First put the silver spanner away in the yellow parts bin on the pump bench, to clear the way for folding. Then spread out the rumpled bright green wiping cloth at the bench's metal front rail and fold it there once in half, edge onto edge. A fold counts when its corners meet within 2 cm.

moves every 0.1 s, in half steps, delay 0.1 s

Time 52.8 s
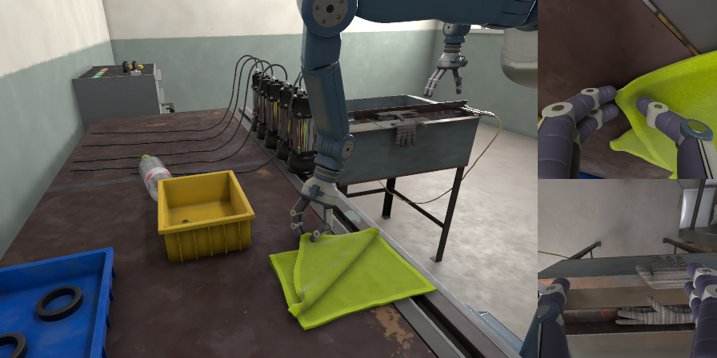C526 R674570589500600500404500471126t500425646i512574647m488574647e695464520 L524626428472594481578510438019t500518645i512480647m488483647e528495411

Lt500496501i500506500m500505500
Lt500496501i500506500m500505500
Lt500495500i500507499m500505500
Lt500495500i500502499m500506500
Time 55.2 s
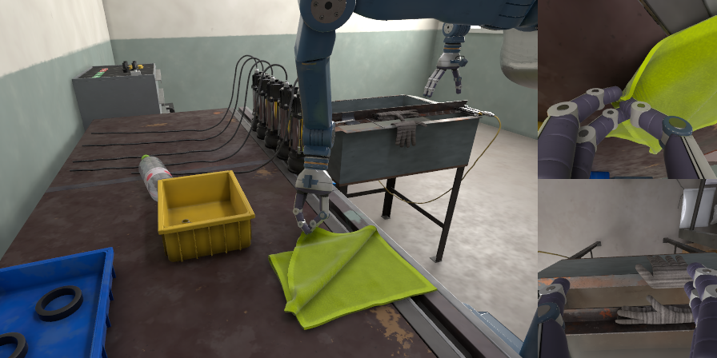C526 R674570589500600500404500471126t500425646i512574647m488574647e695464520 L525620426492591460583484446000t500500644i512486646m488500646e528493412

L524458454474492474500t500490494i500509497m500509495
L533460442472494476500t500487493i500511496m500512494
L537462434472496478500t500484491i500513495m500514493
L543464430472496482500t500485491m500513493
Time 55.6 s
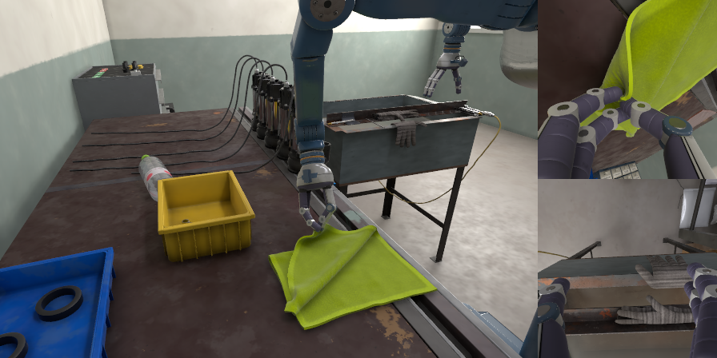C526 R673570589500600500404500471126t500425646i512574647m488574647e695464520 L531614418510582444580460455000t500501644i512486646m488500646e528492413

L549466426472496486500t500489494i500509497m500509495
L551470426472498490500t500490495i500508497m500508496
L555476428476502492500t500491495
L559482433482504496500t500489494i500509497m500509495
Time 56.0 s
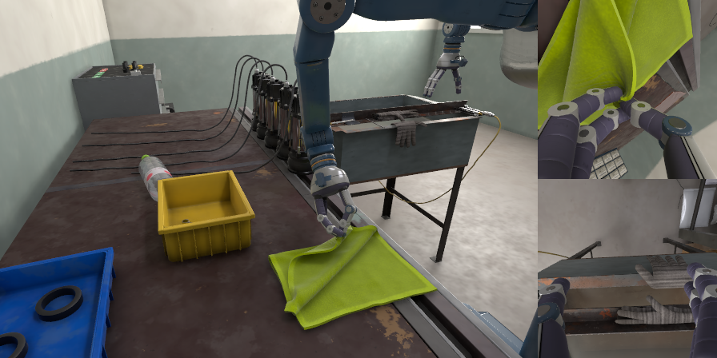C526 R673570589500600500404500471126t500425646i512574647m488574647e695464520 L542610405518569430576445466000t500501644i512486645m488500646e528493413

L565488437488502498500t500490494i500508497
L565494441494502500500t500490495m500508496
L564502445502502502500
L566508451508502504500
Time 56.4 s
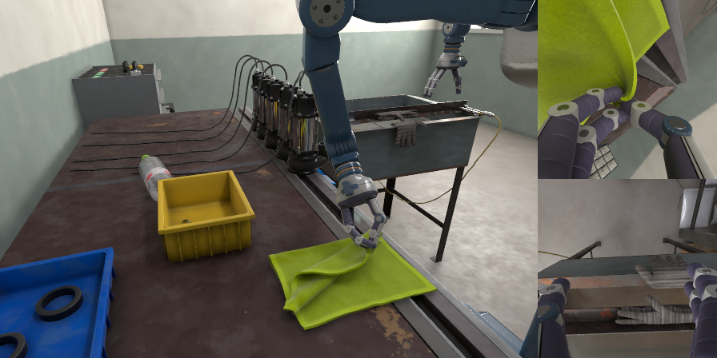C526 R673570589500600500404500471126t500425646i512574647m488574647e695464520 L555610393517564425575442468000t500501644i512487645m488500646e528495414

L566514457512500506500
L562516465518500506500t500489494i500509497m500509495
L552520474524500508500t500486492i500512496m500512494
L546524480528500508500t500487493i500511496m500511494
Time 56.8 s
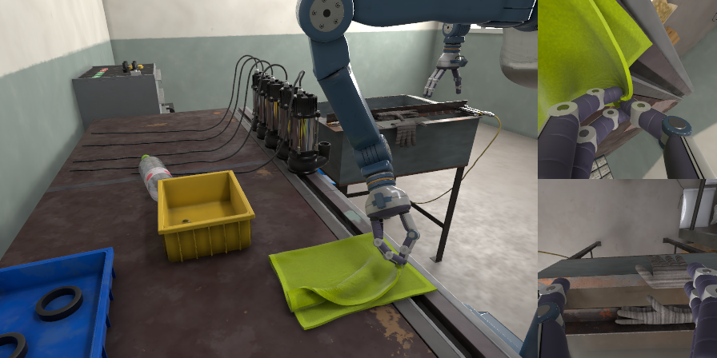C526 R674570589500600500404500471126t500425646i512574647m488574647e695464520 L567613386514570430577448463000t500501644i512486646m488500646e529499415

L542526484528500504500t500489494i500509497m500509495
L536526490528498502500t500486492i500512496m500511494
L530524492526496500500t500484490i500514494m500514492
L528522494524496498500t500481488i500516493m500516491
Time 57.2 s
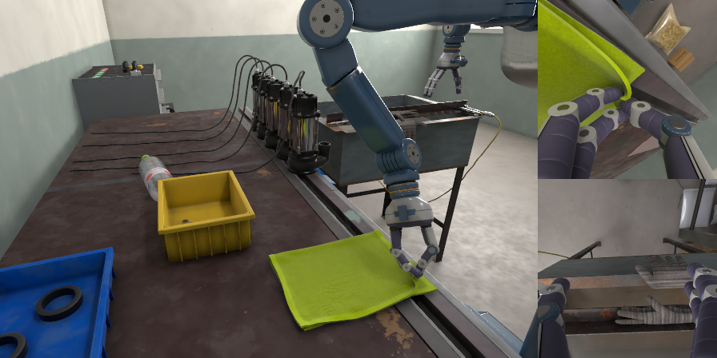C526 R674570589500600500404500471126t500425646i512574647m488574647e695464520 L577620384511584448579461453000t500500644i512486646m488500646e529503416

L522518494520498498500t500483489i500515494m500515492
L516514494514498498500t500488493i500511496m500510495
Lt500491495i500509497m500507496
hold
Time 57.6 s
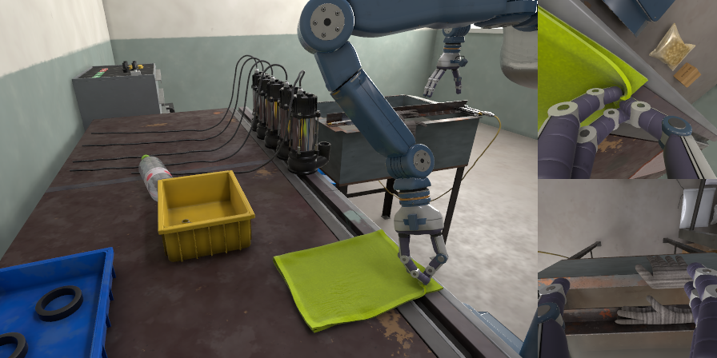C526 R674570589500600500404500471126t500425646i512574647m488574647e695464520 L581623384513590458580465451000t500500644i512486646m488501646e529505415

hold
hold
L504504496
L504506496500500498500
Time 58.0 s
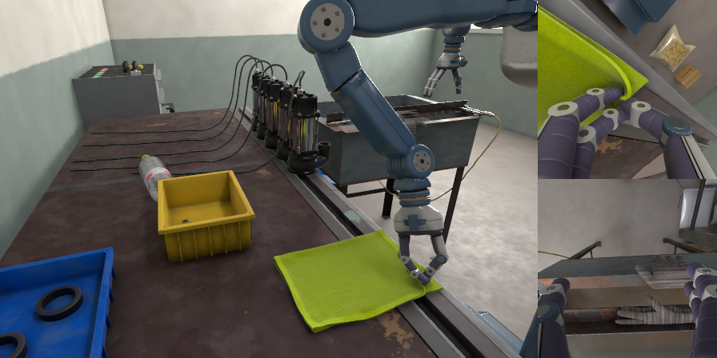C526 R674570589500600500404500471126t500425646i512574647m488574647e695464520 L580623384513590459580466451000t500500644i512486646m488500646e529505415

hold
hold
L504502496
hold
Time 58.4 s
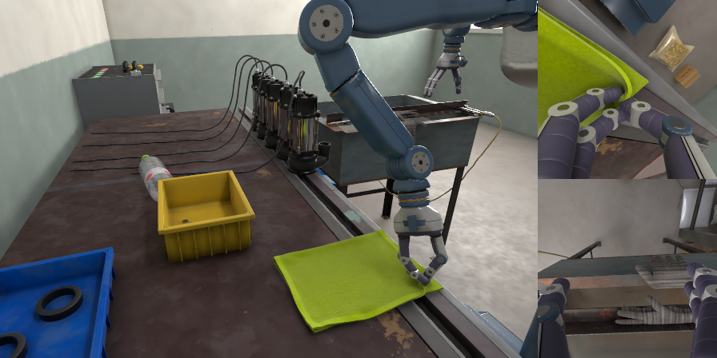C526 R673570589500600500404500471126t500425646i512574647m488574647e695464520 L581624384514590458580465451000t500500644i512486646m488500646e529506416

Li500508497
Lt500499498i500504498m500500498
Lt500515501i500495500m500485500
Lt500524502i500488501m500477501
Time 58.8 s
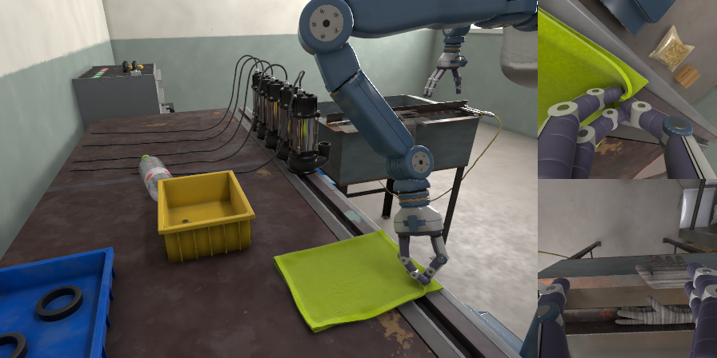C526 R673570589500600500404500471126t500425646i512574647m488574647e695464520 L581624384514590459580465451000t500501643i512486645m488499646e529506416

Lt500525502i500487501
Lt500517501i500488501m500484501
Lt500507500i500491501m500490500
Li500492501m500493500
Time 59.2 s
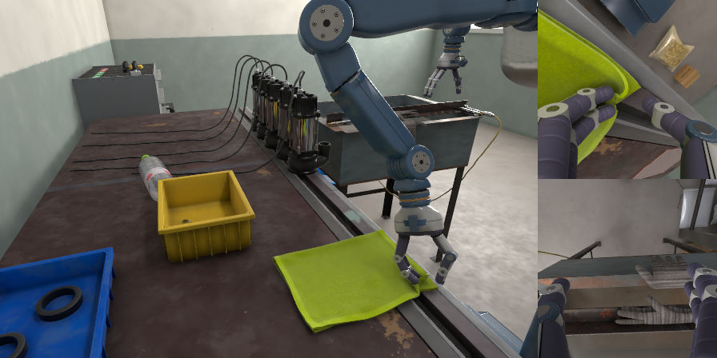C526 R674570589500600500404500471126t500425646i512574647m488574647e695464520 L581624384514590458580465451032t500526645i512477646m488478646e529506416

Li500492501m500494500
L502500496500500502500
L502494496i500493502
L502492494498502502500m500500501
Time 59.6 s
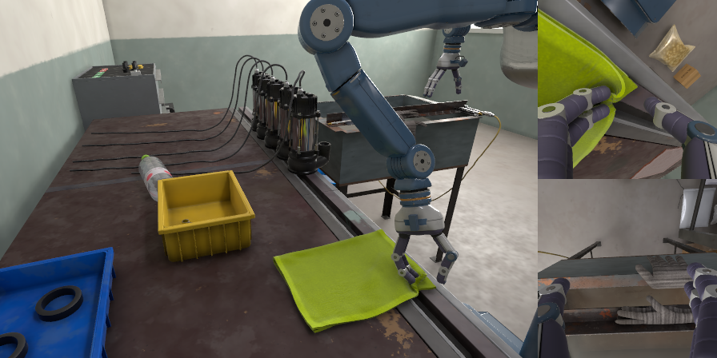C526 R674570589500600500404500471126t500425646i512574647m488574647e695464520 L581623384513590459580466451038t500527645i512473646m488472646e529505416

L502492494496502502500m500502500
L502488496490502502500i500499501
L500484500484502504500m500502500
L494474506478502508500i500504499
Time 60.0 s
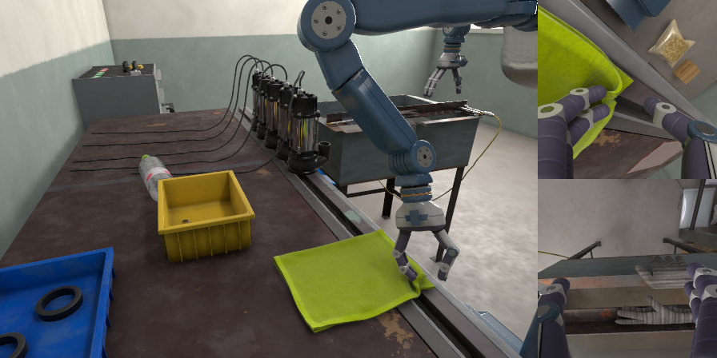C526 R674570589500600500404500471126t500425646i512574647m488574647e695464520 L581621384512589455580465451040t500527645i512469647m488473647e529504413

L486464512474502510500i500505499
L474472526480492512500
L460488540488480514500
L438506547498478520500
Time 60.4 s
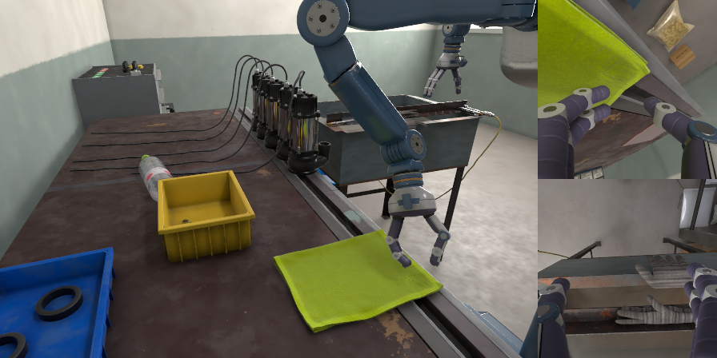C526 R674570589500600500404500471126t500425646i512574647m488574647e695464520 L577615387506581442583463458037t500527645i512473647m488474647e529502422

L418514549504482526500
L404512551506486530500
L402506549508486530500
L404500545508488530500
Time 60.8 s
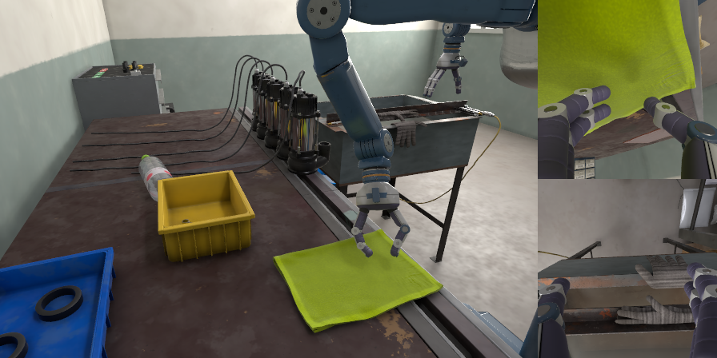C526 R673570589500600500404500471126t500425646i512574647m488574647e695464520 L559618401499583444594481471037t500527645i512473647m488474647e529497420

L406496541508488530500
L426490529506490526500
L446488520504494518500
L470490508502498510500
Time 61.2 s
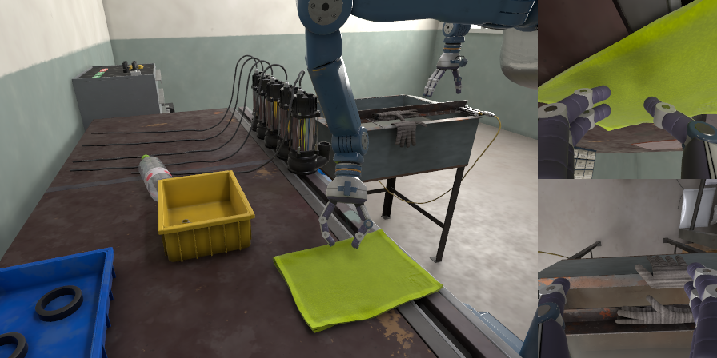C526 R673570589500600500404500471126t500425646i512574647m488574647e695464520 L541619410488584447598501479037t500527645i512473647m488474647e528494417

hold
L498492490
hold
hold
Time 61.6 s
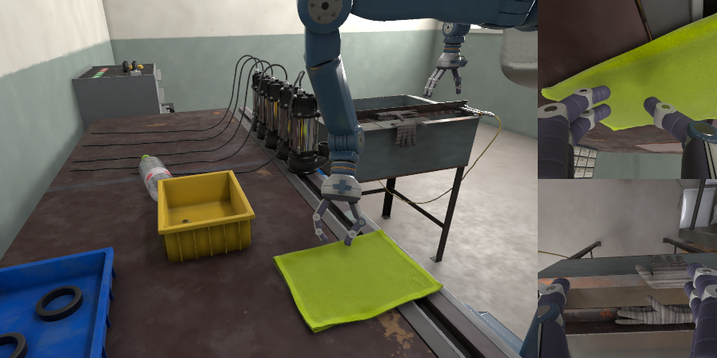C526 R674570589500600500404500471126t500425646i512574647m488574647e695464520 L539618411486584447598504480037t500527645i512473647m488474647e528494417

hold
hold
L498490492
L498488492
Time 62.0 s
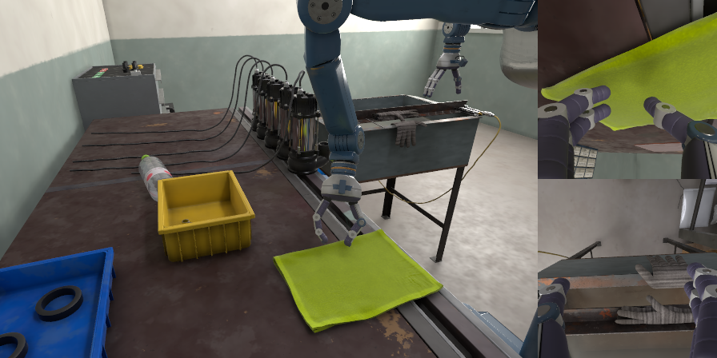C526 R673570589500600500404500471126t500425646i512574647m488574647e695464520 L539619411486584447598504480037t500527645i512473647m488474647e528494417

hold
hold
L498492490
hold
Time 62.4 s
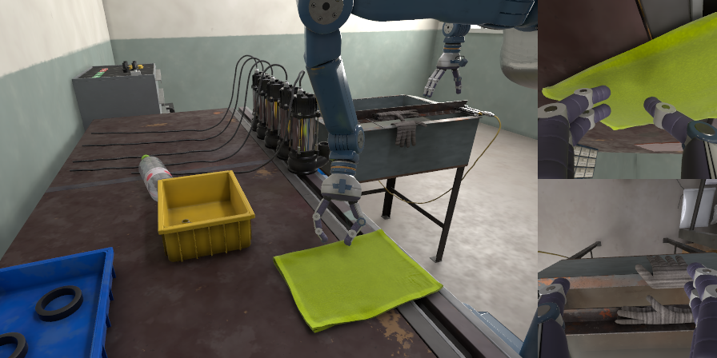C526 R673570589500600500404500471126t500425646i512574647m488574647e695464520 L539618411486584448598504480037t500527645i512473647m488474647e528494416

L496496490502500502500
L496506488508500504500
L496514488514500506500
L496516488518500506500
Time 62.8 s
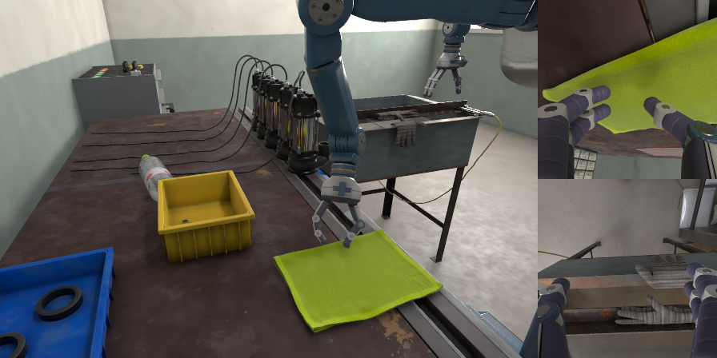C526 R674570589500600500404500471126t500425646i512574647m488574647e695464520 L538620411484585451598507480037t500527645i512473647m488474647e528494415

L496516490518500504500
L498514490516500502500
L498508492510500502500
hold
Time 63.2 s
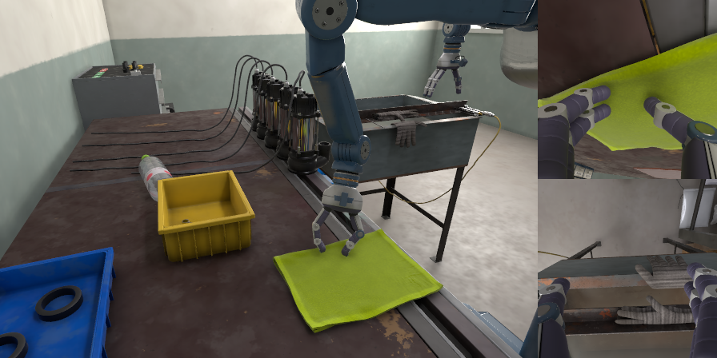C526 R673570589500600500404500471126t500425646i512574647m488574647e695464520 L538625411481590461598512481037t500527645i512473647m488474647e528497411

L496494504504500500500
L490492524508500496500i500501500
L484492544512502494500
L479492558516502494500
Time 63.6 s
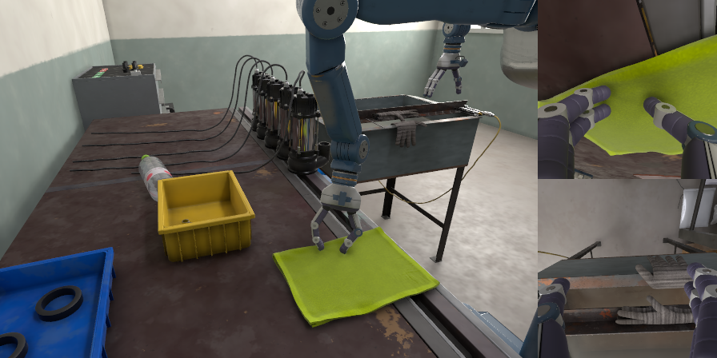C526 R674570589500600500404500471126t500425646i512574647m488574647e695464520 L537625415483592465598511482036t500527645i512474647m488474647e529496410

L477492566516502494500
L477492568516502492500
L477492570516504492500
L479494570514504494500t500501501
